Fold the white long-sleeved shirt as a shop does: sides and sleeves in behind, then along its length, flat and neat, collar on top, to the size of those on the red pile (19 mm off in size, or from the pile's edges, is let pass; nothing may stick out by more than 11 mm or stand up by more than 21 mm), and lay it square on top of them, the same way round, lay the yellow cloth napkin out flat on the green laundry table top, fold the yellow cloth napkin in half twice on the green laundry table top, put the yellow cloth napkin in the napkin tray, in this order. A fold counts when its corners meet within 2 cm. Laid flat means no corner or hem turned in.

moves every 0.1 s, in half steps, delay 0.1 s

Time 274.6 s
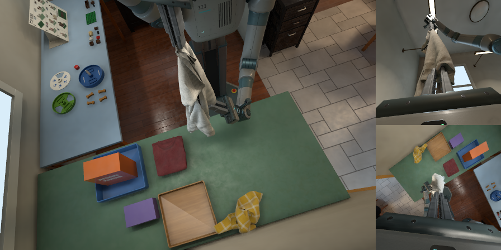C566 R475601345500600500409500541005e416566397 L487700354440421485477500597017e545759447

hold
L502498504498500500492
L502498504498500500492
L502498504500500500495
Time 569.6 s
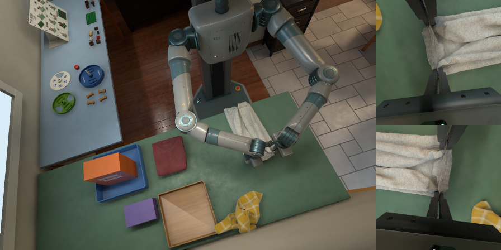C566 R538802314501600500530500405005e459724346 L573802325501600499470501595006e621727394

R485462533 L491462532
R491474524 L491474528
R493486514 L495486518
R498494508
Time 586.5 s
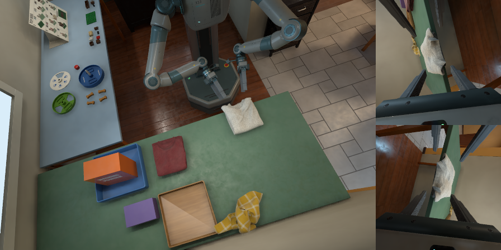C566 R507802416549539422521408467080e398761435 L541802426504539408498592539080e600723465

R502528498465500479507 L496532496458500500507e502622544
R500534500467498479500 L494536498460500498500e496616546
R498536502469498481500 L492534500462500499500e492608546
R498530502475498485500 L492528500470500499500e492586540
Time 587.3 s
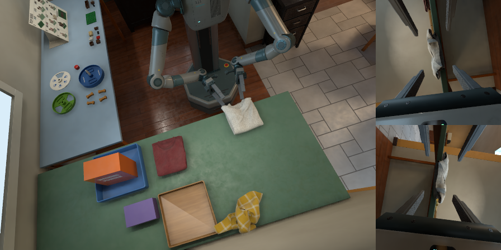C566 R507811415553501415501400499094e399776446 L539812425505500400500600500094e599757477

hold
R500498502500500500497 L500498502500500500497
hold
hold
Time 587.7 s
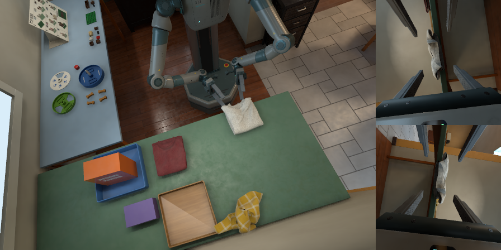C566 R508812415553501415500400500096e399776446 L539812424504499400500600499096e599757478

hold
hold
R504498496 L500496494e510502508
R510498488 L503494486e517502515
R521498477 L507494470e523502519
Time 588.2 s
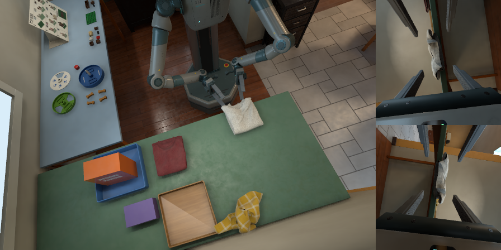C566 R508812414553501415500400500096e399776446 L539812424504499400500600499096e599757478

R527498467 L510492458502500500500e527502521
R532496459 L510492450e527502521
R530494457 L510490448e523504521
R523494465 L508492456e517504517
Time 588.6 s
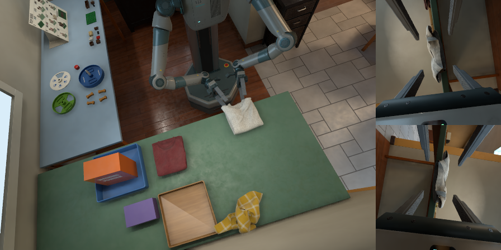C566 R513811408553500415500400500096e403775444 L541811416505500400499600500096e603758481

R519494473 L507494466
R511496484 L505498482e508504508
hold
hold
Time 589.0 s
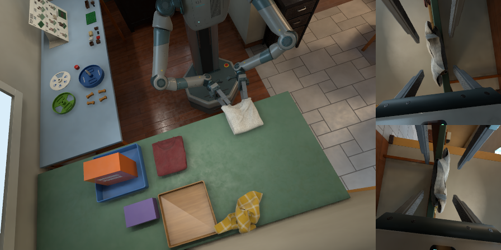C566 R516811404553500415500400500096e405774442 L542811410504500400500600500096e606758484

hold
R500498502498500500503 L500498502500500500503
R502498498 L500500498e502506506
R504500496500500500496 L500500496500500500494
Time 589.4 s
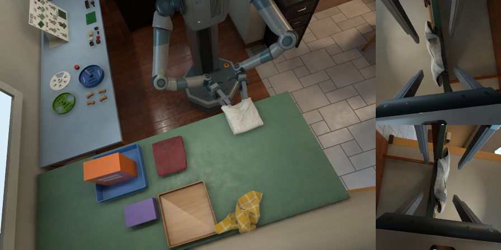C566 R516811404553500416500400500099e405774442 L542811410504500400499600500099e606759484

R506500494 L498502494e503514514
R506500494 L498500494498500500500
R506500492 L500500494e502514512
R506500492498500500497 L498502494498500500497
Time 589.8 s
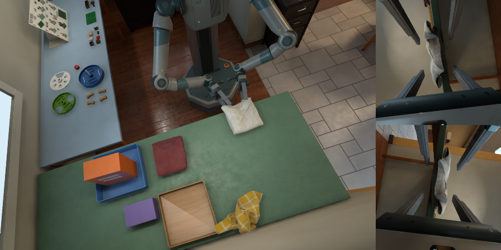C566 R517811402553500415500400500093e406774441 L542811409504500400499600500093e606760486

R504498492 L498502494
R504496494 L498500494
hold
R502498500
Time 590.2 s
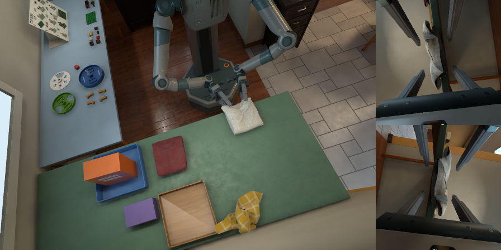C566 R518811401553500415500400501090e407774441 L541812408504499400499600499090e606762487

hold
hold
R500498502500500498491 L498498500500500500491
R500498502500500498482 L498498500500502500482
R500498504
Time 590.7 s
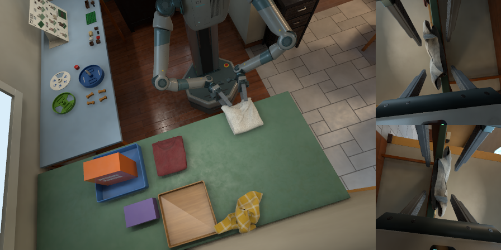C566 R518811401553499415500400501072e407774441 L541812408504499400499600499072e606762487

R498498504500500500491 L500498500500500500491
L498496502
R498498502502500500491 L498496502500500500491
hold
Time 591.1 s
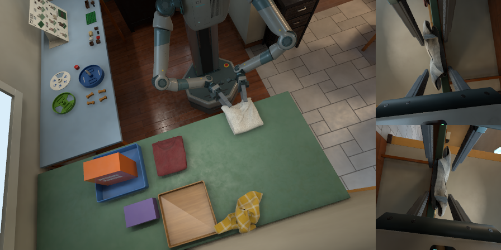C566 R518812401553500415500400500054e407774441 L541812407504500400499600500055e606762486

R500496500500500500500
hold
R500496502498500500491 L498494502498500500490
hold
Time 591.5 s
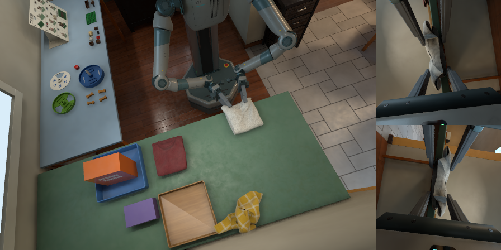C566 R518812401553500415500400500046e407774441 L541813407504501400499600501049e606761486

L498486504498500500496
hold
R500496500500500500490 L498486504496500500490
R500496502 L498484506496500500490
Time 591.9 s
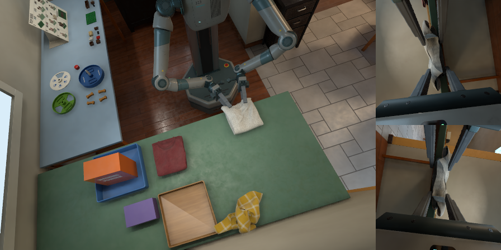C566 R518812401553500415500400500036e407774441 L541813407504502400499600502043e606761487

R500494504498500500490 L498478506494500498490
R498494504498500500490 L496478508494500498490
L496478510492500498484
R498494504
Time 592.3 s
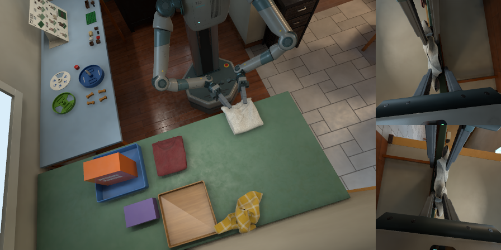C566 R518811401553500415500400500026e407774441 L541814407504503400499600503038e606761487

hold
R498494504498500498490 L496472510492500498482
R498494504498500498490
L496472512
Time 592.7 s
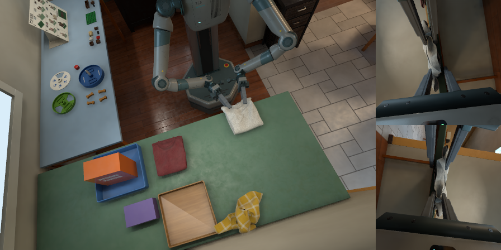C566 R518811401553500415500400500017e407774441 L541814407503504400499600504036e606762487

R500496504500500500500
hold
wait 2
R500496504500500500504
hold
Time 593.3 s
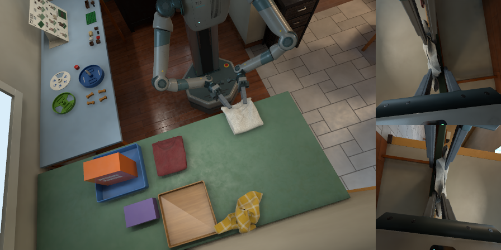C566 R518811401553500415500400500017e407774441 L541814407503504400499600504036e607761487

R500496506500500500496
hold
hold
R498496504
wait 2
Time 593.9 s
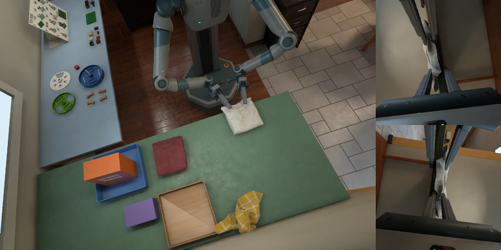C566 R518811401553500415500400499017e407774441 L541814407503504400499600504036e607761487

R498496504498500500504
hold
hold
R500496506500500500495
hold
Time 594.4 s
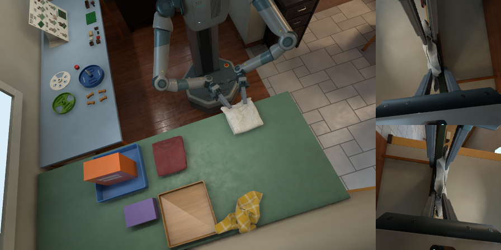C566 R517811401553500415500400500021e407774442 L541814407503504400499600504036e607761487

hold
hold
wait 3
R500496504500500500504
hold
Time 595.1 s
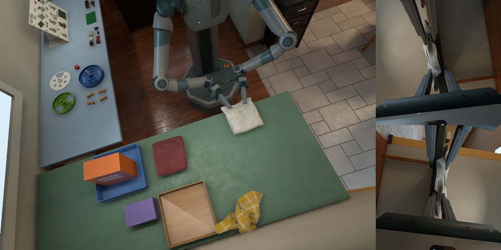C566 R518811401553500415500400500017e407775442 L541814407503504400499600504036e607761487

R498494504500500500497
R498494504
hold
hold
hold
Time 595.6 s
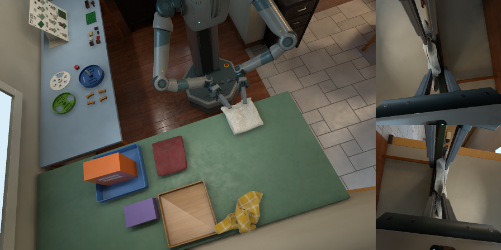C566 R518811401553500415500400499018e407774441 L541814407503504400499600504036e607761487

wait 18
R500496506498500500491
hold
L496472510
R498496506
hold
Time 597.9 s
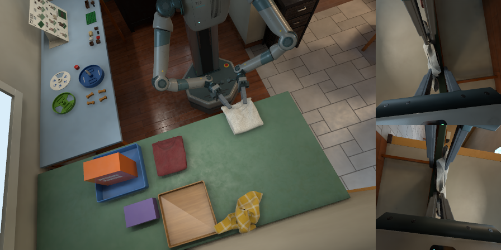C566 R518811401553500415500400500011e407775442 L541814407503504400499600504035e607761487

hold
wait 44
R498496504500500500495
R498496504500500500495
hold
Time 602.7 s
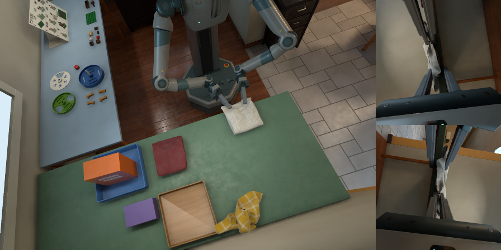C566 R518811401553500415500400500009e407775442 L541814407503504400499600504035e607761487

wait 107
L498496504500500500500
hold
R500498504
hold
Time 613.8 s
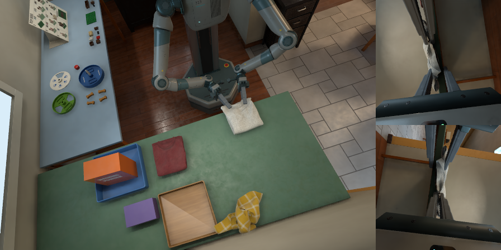C566 R517811401553500415500400500009e407774442 L541815407503505400498600505034e607761487

L500498500500500500500
hold
hold
hold
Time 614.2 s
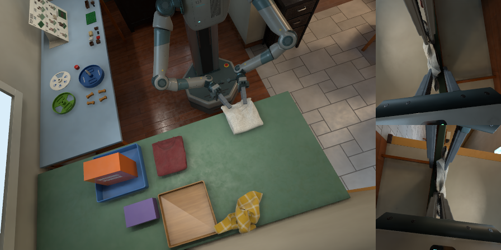C566 R518811401553500415500400500009e407775442 L541815407503505400498600505034e607761487

hold
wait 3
L500498500500500500540
hold
hold
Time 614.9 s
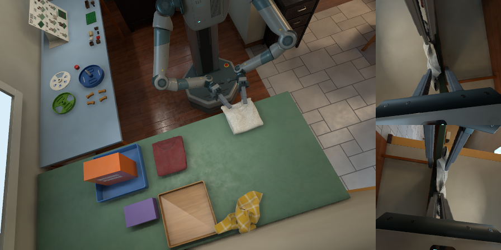C566 R518811401553500415500400500009e407775442 L541814407503505400498600505058e607761487

hold
hold
hold
hold
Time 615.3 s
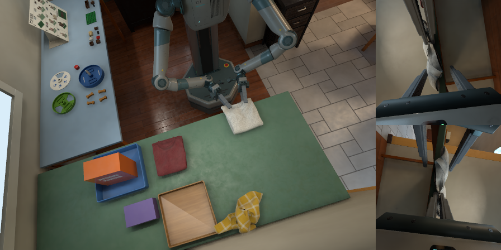C566 R518811401553500415500400500009e407775442 L541815407503505400498600505074e607761487

hold
L498496504
L495484514496500498500
L493472522494500498500
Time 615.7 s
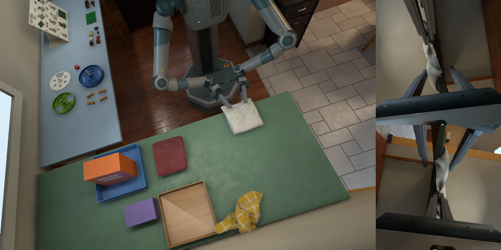C566 R518811401553500415500400500009e407775442 L541814407503505400498600505074e607761487

L495470524492498498500
L497476518492498498500
L500480510
L500482504496500500500
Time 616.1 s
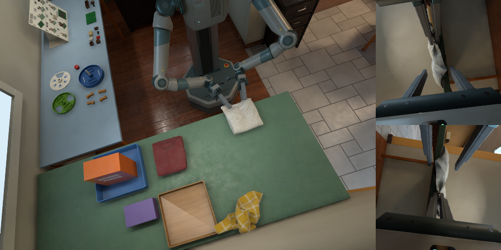C566 R518811401553500415500400500009e407775442 L541810410504501400499600501074e607762488

L500484502
hold
hold
L500498500
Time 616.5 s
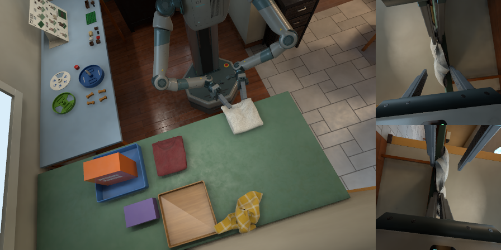C566 R518811401553500415500400500009e407775442 L541808411504500400499600500074e608762488

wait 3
L500508502500500500504
L500516502500500500506e490506496
L500516500
L498508496
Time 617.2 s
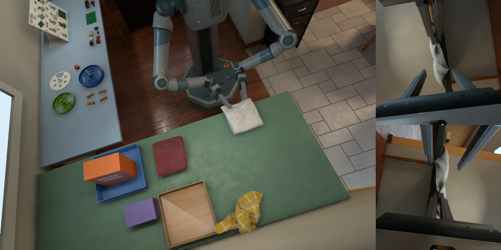C566 R518811401553500415500400500009e407775442 L541810411504500400499600500080e607762488

L500502494
L502498492
L504498494
hold
